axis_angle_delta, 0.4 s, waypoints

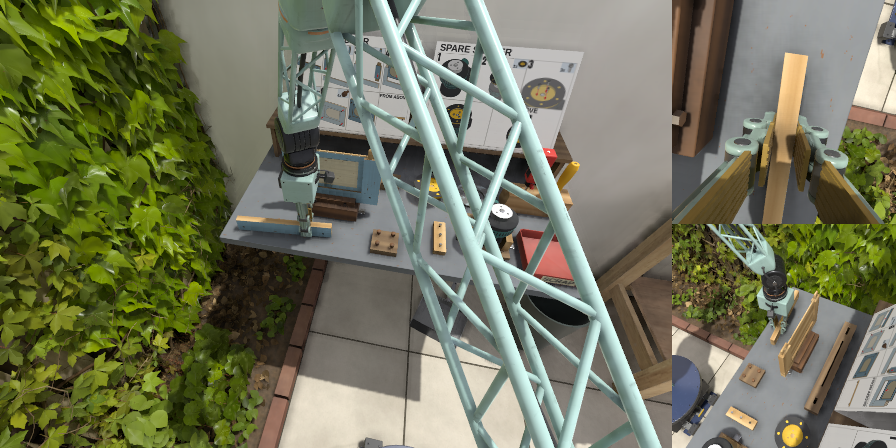R 664 451 831, 0 0 -100, -100 -10 0, 19. Camera 57 227 1581, 64 14 -75, 21 -98 0

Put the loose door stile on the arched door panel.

position: 3.3 -4.9 12.7; rotation: 0.33 -0.26 -0.91 1.5; gripper: 0.0
